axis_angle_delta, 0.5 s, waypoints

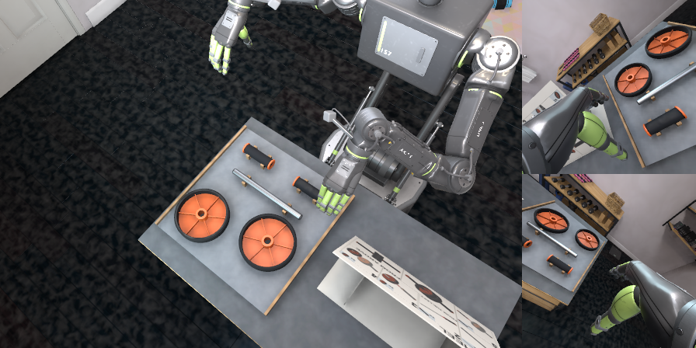R 398 -371 284, 0 0 -100, 100 0 0, 96, tips 15 -12 123, 21 106 124, 4 106 125, -13 107 122, -28 104 102. L 536 68 179, 0 0 -100, -100 0 0, 96, tips 15 12 123, 21 -105 124, 4 -106 125, -13 -107 122, -28 -104 102. Base. Camera 941 250 1156, -30 -34 -89, -62 78 -8

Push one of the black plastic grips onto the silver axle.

right position: 0.0 0.0 0.0; rotation: -0.85 -0.53 0.05 0.1
left position: -0.3 -1.4 -1.6; rotation: -0.88 -0.46 0.09 0.1; gripper: 6.7; thumb: 0.0 -1.6 0.1; index: 0.0 1.4 0.1; middle: 0.0 1.5 0.0; ring: 0.0 1.9 0.0; little: 0.0 1.4 0.7
base: 0.0 0.1 0.0
